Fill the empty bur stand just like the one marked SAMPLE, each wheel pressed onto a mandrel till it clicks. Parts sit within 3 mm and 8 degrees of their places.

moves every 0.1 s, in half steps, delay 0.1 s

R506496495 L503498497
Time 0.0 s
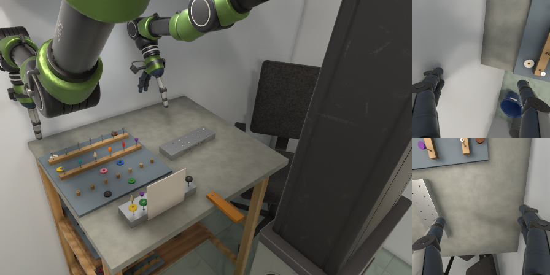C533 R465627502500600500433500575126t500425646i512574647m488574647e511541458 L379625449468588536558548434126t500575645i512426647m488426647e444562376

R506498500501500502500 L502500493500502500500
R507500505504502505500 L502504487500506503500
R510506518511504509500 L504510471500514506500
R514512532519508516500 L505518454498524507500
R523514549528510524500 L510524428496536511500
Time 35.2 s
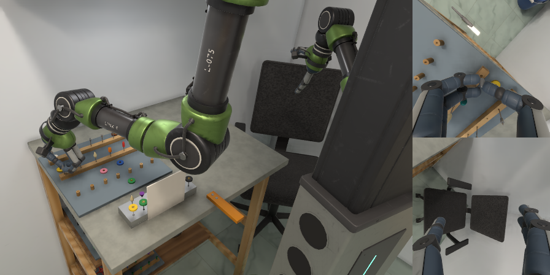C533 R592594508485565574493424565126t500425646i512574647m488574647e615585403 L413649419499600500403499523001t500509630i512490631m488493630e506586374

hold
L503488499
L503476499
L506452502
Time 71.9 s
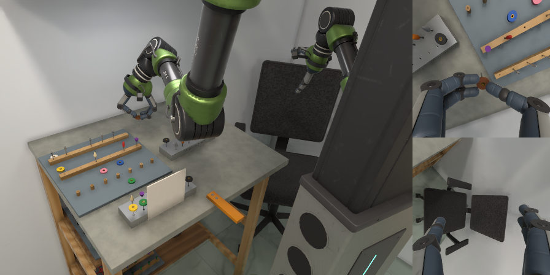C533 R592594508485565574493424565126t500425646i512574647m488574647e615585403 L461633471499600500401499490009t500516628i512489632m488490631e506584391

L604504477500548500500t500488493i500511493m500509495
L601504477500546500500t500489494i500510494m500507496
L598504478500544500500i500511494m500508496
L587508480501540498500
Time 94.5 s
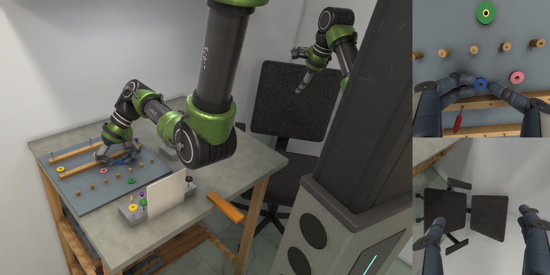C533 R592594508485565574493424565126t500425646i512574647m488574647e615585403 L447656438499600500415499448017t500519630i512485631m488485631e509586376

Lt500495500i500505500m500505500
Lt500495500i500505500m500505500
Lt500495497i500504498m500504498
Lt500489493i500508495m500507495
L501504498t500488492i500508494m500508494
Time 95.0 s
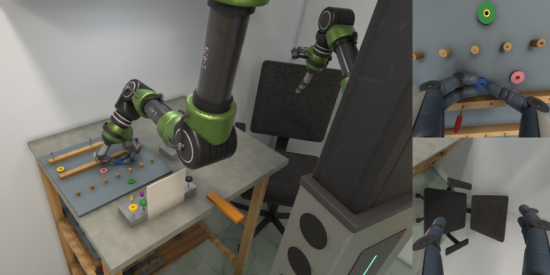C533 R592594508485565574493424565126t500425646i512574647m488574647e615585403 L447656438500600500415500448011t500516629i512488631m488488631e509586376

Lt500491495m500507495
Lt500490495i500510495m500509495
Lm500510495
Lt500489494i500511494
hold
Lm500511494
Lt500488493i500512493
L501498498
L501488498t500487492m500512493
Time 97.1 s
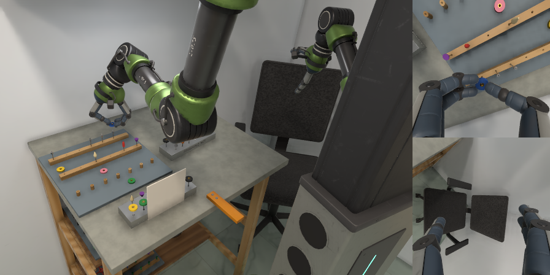C533 R592594508485565574493424565126t500425646i512574647m488574647e615585403 L436636465500600500401500484009t500514628i512488631m488488631e498582394

L493516517
hold
hold
hold
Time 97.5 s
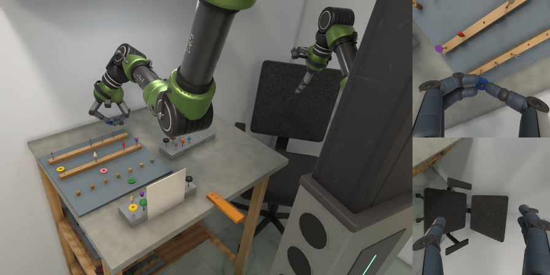C533 R592594508485565574493424565126t500425646i512574647m488574647e615585403 L435639467500600500401500487009t500514628i512488631m488488631e497582395

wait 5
L501498498500502500500
L502504497
L504512498
L505524496
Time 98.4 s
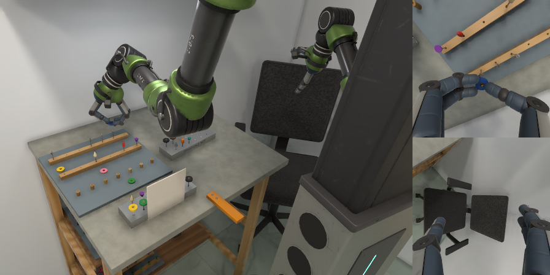C533 R592594508485565574493424565126t500425646i512574647m488574647e615585403 L435639467500600500401500488009t500514628i512488631m488488631e498582395

L504530498
L502532497
L501526498
L501520498
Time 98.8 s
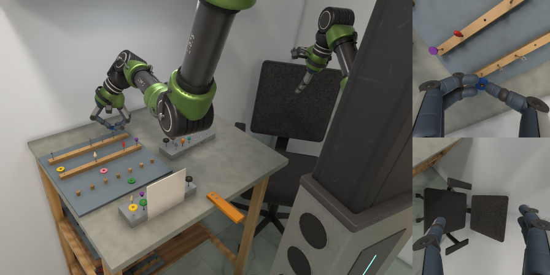C533 R592594508485565574493424565126t500425646i512574647m488574647e615585403 L435644467500600500401500488009t500514628i512488631m488488631e498582395

L501516498
L501512498
hold
hold
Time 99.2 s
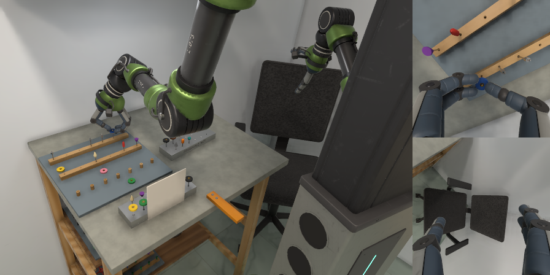C533 R592594508485565574493424565126t500425646i512574647m488574647e615585403 L435646467499600500401499488009t500514627i512488631m488488631e498582395

hold
hold
L502496497
L502484497
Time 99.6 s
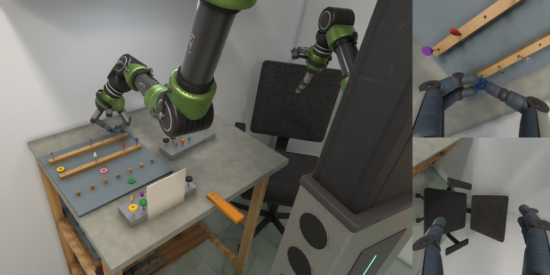C533 R592594508485565574493424565126t500425646i512574647m488574647e615585403 L435646467499600500401499488009t500514628i512488631m488488631e498582395

L507460497
L514436500
L545426505501508498500
L579434509500516500500
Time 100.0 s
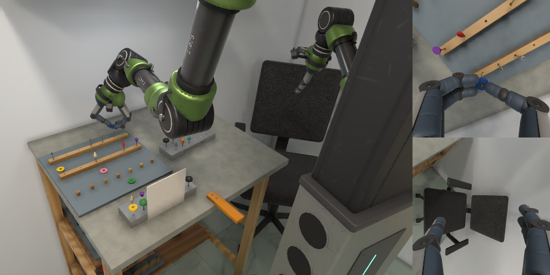C533 R592594508485565574493424565126t500425646i512574647m488574647e615585403 L437638467500600500401500489009t500514628i512488631m488488631e499582394

L610456513500524500500
L628480516500526500500
L634494517498528499500
L637502517499528497500
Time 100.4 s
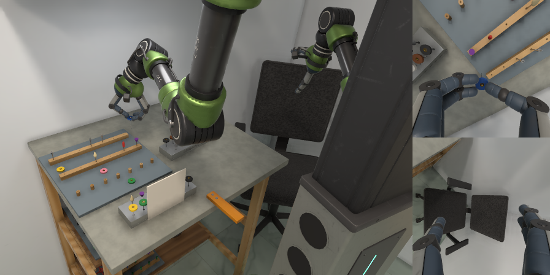C533 R592594508485565574493424565126t500425646i512574647m488574647e615585403 L456633470499600500400499502009t500514628i512488631m488488631e505584389

L638504518499528497500
L638504518501528498500
L638502518501528498500
L635504516501528498500
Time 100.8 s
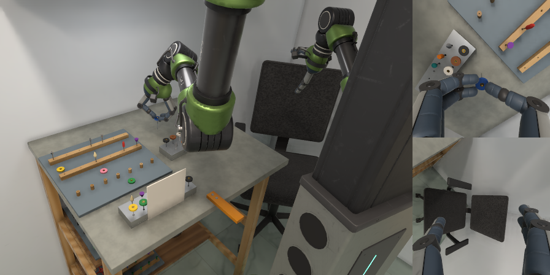C533 R592594508485565574493424565126t500425646i512574647m488574647e615585403 L478634473499600500402499518009t500514628i512488631m488488631e510585385

L620508513499526497500
L600514511499522497500
L566520507
L537522503
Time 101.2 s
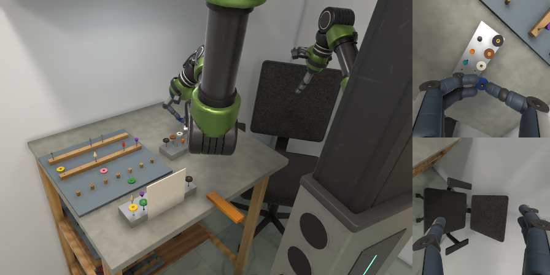C533 R593594508485565574493424565126t500425646i512574647m488574647e615585403 L495636475500600500405500530009t500514628i512488631m488488631e513586384

L514518500
hold
hold
hold
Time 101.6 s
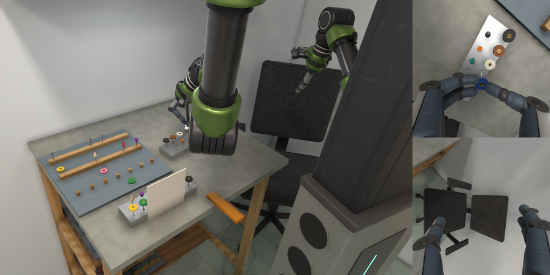C533 R592594508485565574493424565126t500425646i512574647m488574647e615585403 L497638475501600500405501531009t500514628i512488631m488488631e513586384

L499498497500502500500
hold
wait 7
L500506500
L499514502
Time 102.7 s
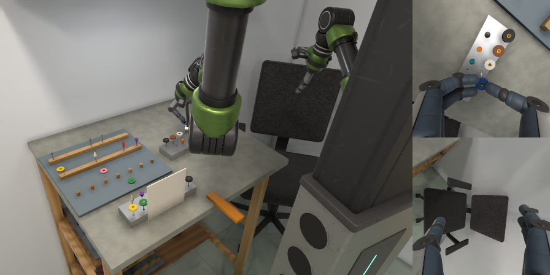C533 R592594508485565574493424565126t500425646i512574647m488574647e615585403 L497638475501600500405501532009t500514628i512488631m488488631e513586384

L499518502
L499518502
L500516500
L501514498
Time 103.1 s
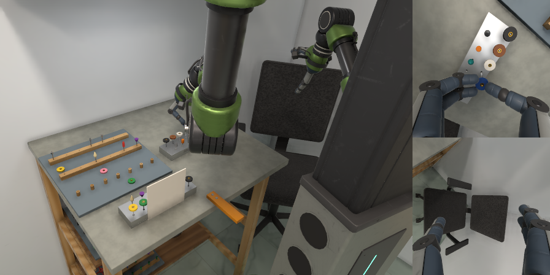C533 R592594508485565574493424565126t500425646i512574647m488574647e615585403 L497641476501600500405501532009t500514628i512488631m488488631e513585384

L501514498
L501514498
hold
hold
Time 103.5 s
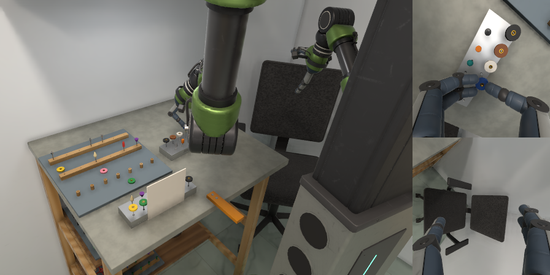C533 R592594508485565574493424565126t500425646i512574647m488574647e615585403 L497643476501600500405501532009t500514628i512488631m488488631e513585384

hold
hold
L499506497
L499512497t500490495i500510495m500509495
L499518497t500497498i500503498m500503498
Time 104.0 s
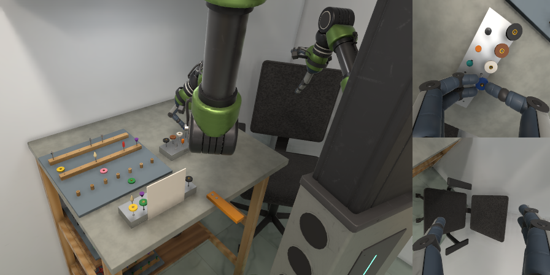C533 R592594508485565574493424565126t500425646i512574647m488574647e615585403 L497644476501600500405501532009t500514628i512488631m488488631e513585384

L499518497t500501500i500499500m500499500
L501512498t500502500i500497500m500497500
Lt500504500i500496500m500496500
Li500495500m500495500
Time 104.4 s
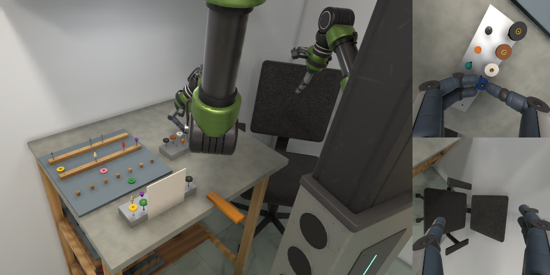C533 R592594508485565574493424565126t500425646i512574647m488574647e615585403 L497647476501600500405501532012t500516628i512486631m488486631e513585384

Lt500503500
Lt500501500i500497500m500497500
Lt500500501
L499494497t500500501
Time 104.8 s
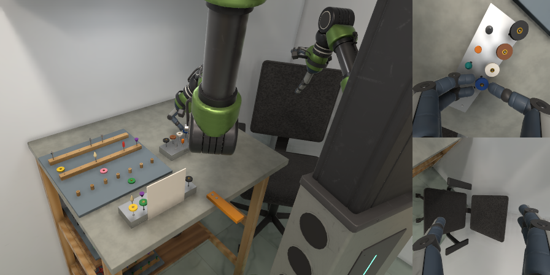C533 R592594508485565574493424565126t500425646i512574647m488574647e615585403 L497647476501600500405501532020t500519628i512482631m488482631e513585384

L499486497
L490476493t500501501
L476466486
L451464473502502501500
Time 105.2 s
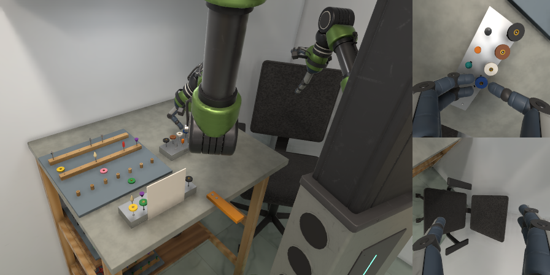C533 R593594508485565574493424565126t500425646i512574647m488574647e615585403 L496644475501600500405501532021t500520629i512481631m488481631e513586383

L422472458
L398482447500504500500
L386488440500506500500
L381490437
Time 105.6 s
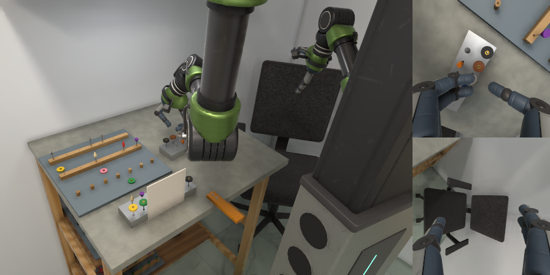C533 R592594508484565574493424565126t500425646i512574647m488574647e615585403 L482640468501600500406501534021t500520629i512481631m488481631e512586377

L379490436501506503500
L381490437501506503500
L382488438501506503500
L392494442
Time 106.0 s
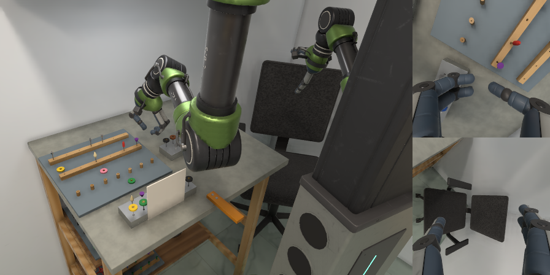C533 R592594508484565574493424565126t500425646i512574647m488574647e615585403 L462639459501600500407501537021t500520629i512481631m488481631e512586372

L406500449501504503500
L430508461
L458516476
L479518488
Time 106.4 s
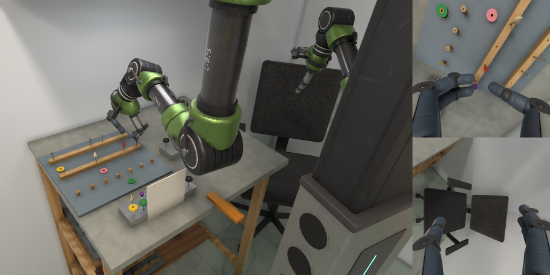C533 R592594508485565574493424565126t500425646i512574647m488574647e615585403 L449640452500600500408500539021t500520629i512481631m488481631e512586372

hold
hold
hold
hold
L501508498
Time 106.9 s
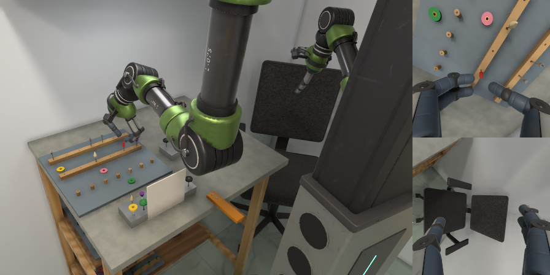C533 R592594508485565574493424565126t500425646i512574647m488574647e615585403 L448642451500600500408500539021t500520629i512481631m488481631e512586372

L499520497
L498532499498500499500
L498536499
L500532500
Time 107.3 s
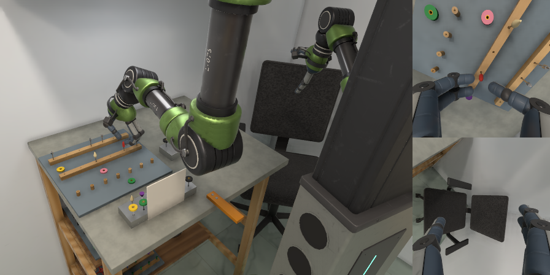C533 R592594508485565574493424565126t500425646i512574647m488574647e615585403 L448646451500600500408500539021t500520629i512481631m488481631e511586372

L501524498
L501514498
hold
hold
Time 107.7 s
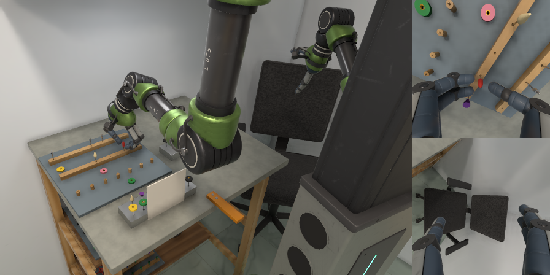C533 R592594508485565574493424565126t500425646i512574647m488574647e615585403 L448649452500600500408500539021t500520629i512481631m488481631e511586373

hold
Lt500495500i500505500m500505500
hold
Lt500495500i500505500m500505500
Lt500495500i500505500m500505500
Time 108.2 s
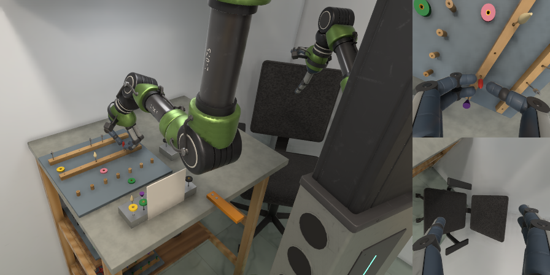C533 R592594508485565574493424565126t500425646i512574647m488574647e615585403 L448649451500600500408500539012t500515629i512486631m488486631e511586373

Lt500495500i500505500m500505500
Lt500495500i500505500m500505500
Lt500495500i500505500m500505500
Lt500499500i500501500m500505500
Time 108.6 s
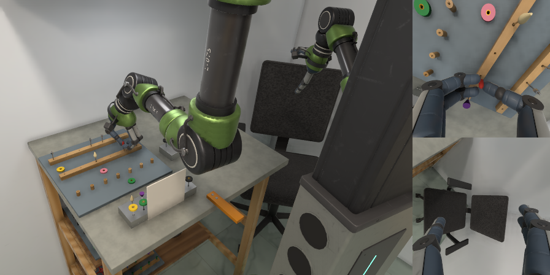C533 R592594508485565574493424565126t500425646i512574647m488574647e615585403 L448649451500600500408500539001t500510630i512491631m488491631e511586373

Li500501499m500500499
Lt500498498i500503498m500500499
hold
hold
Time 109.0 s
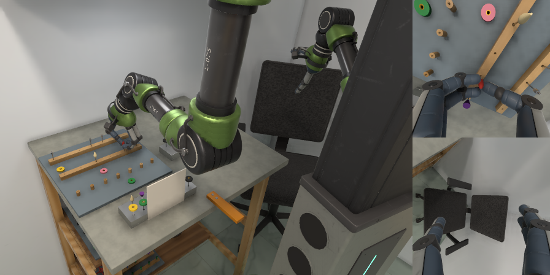C533 R592594508485565574493424565126t500425646i512574647m488574647e615585403 L448649451500600500408500539000t500509629i512491631m488493630e511586373

L501488498
L501476498
L507454500
L521438505500504500500
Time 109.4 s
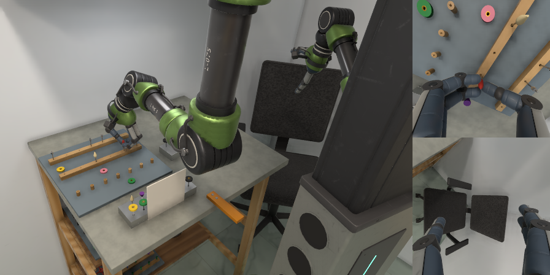C533 R592594508485565574493424565126t500425646i512574647m488574647e615585403 L448646451500600500408500539000t500509629i512491631m488493630e511586372

L552440519500514500500
L588454532500524500500
L614472543500530500500
L626482546500534500500
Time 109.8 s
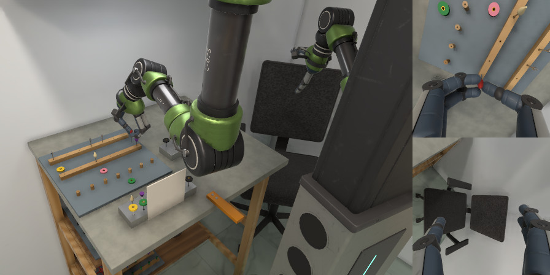C533 R592594508485565574493424565126t500425646i512574647m488574647e615585403 L459638456500600500412500548000t500509629i512491631m488493630e513587370

L632488548500534500500
L632490548501534498500
L634490549501534498500
L632490548501534498500
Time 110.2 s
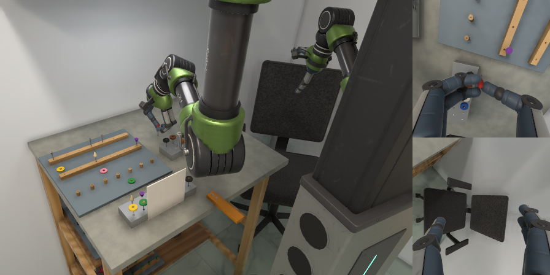C533 R592594508485565574493424565126t500425646i512574647m488574647e615585403 L480636464499600500423500563000t500509629i512491631m488493630e513587369

L632490548501534498500
L626494546499534497500
L607508538499528497500
L583526528499522497500
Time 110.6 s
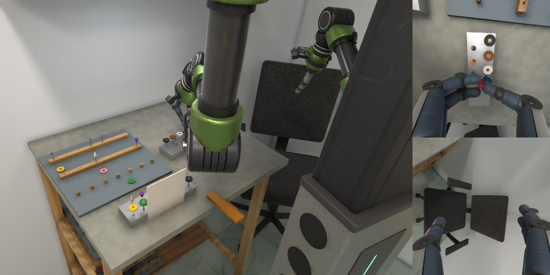C533 R592594508485565574493424565126t500425646i512574647m488574647e615585403 L500635471499600499436500577000t500509629i512491631m488493630e513586372

L549534517
L526534508501506498500
L509522501
hold
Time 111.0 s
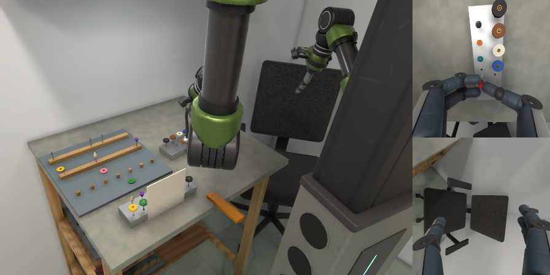C533 R592594508485565574493424565126t500425646i512574647m488574647e615585403 L507641474500600499440500580000t500509629i512491631m488493630e513586374

hold
hold
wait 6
L499506497
L497512493
